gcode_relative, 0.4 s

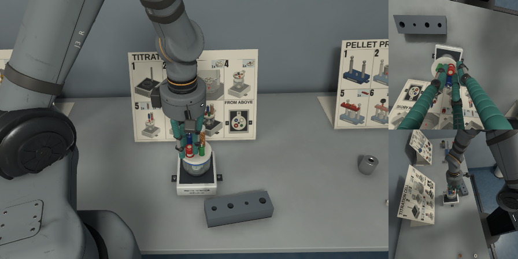R 433 -160 162, 0 0 -100, -80 60 0, 27. Base. Camera -68 -196 702, 73 2 -69, 0 -100 -3

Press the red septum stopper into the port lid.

G91 G1 X0.2 Y-0.4 Z-3.0 A0.0 B0.0 C0.0 S17.6
